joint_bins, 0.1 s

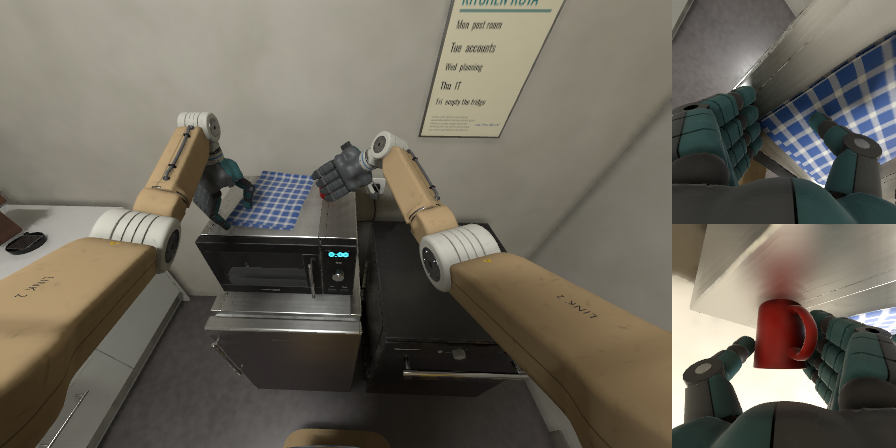R joints 62 3 46 40 -65 -129, 804 43 361, 47 59 -66, -78 62 0, 74, tips 0 -56 180, 43 43 183, 14 43 183, -14 43 184, -43 43 183. L joints 59 27 48 24 -107 137, 685 363 318, 1 -1 -100, 75 -67 1, 75, tips 0 52 180, 43 -49 183, 14 -49 183, -14 -49 183, -43 -49 183. Torso joints 739. Head 2 42. Camera 107 6 794, 74 2 -67, 3 -100 0

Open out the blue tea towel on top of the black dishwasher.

128 128 128 128 128 128 134 128 125 128 128 133 128 128 133 128 128 133 128 128 133 128 128 128 128 128 128 128 112 128 125 128 128 128 128 128 128 128 128 128 128 128 128 128 128 128 128
